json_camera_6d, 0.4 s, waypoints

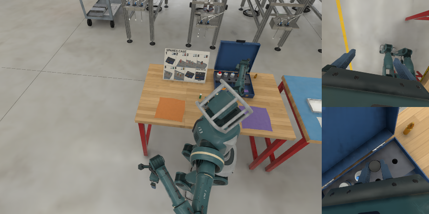R 776 -335 1769, 26 20 94, 85 40 -33, 28. L -19 395 1032, 0 62 79, 31 -75 59, 110. Base. Camera 1272, 0 -62 -79
{"right": {"position": [0.776, -0.335, 1.769], "rotation": [0.447, -0.892, 0.067, 0.855, 0.404, -0.326], "gripper": 0.028}, "left": {"position": [-0.019, 0.395, 1.032], "rotation": [-0.949, -0.247, 0.195, 0.315, -0.746, 0.587], "gripper": 0.110}, "base": [0.000, 0.000, 0.000]}

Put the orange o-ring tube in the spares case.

{"right": {"position": [0.777, -0.335, 1.773], "rotation": [0.447, -0.892, 0.067, 0.855, 0.404, -0.326], "gripper": 0.022}, "left": {"position": [-0.019, 0.396, 1.032], "rotation": [-0.949, -0.247, 0.196, 0.315, -0.746, 0.587], "gripper": 0.110}, "base": [0.000, 0.000, 0.001]}
